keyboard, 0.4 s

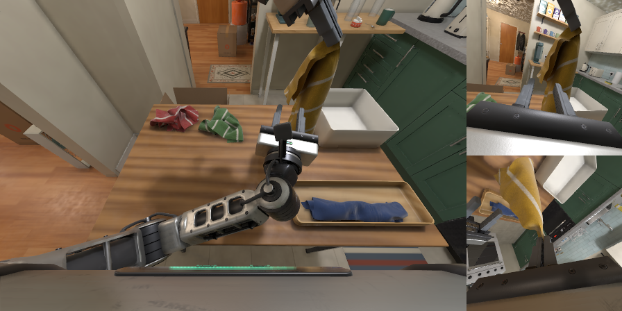R 184 105 348, 71 69 -16, 50 -33 80, 2. L 132 237 293, 27 -9 96, 96 -1 -27, 38. Base. Head 0 54. Camera 1338, 0 81 58, 100 0 0

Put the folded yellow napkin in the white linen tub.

R> x1 L> d9 w19
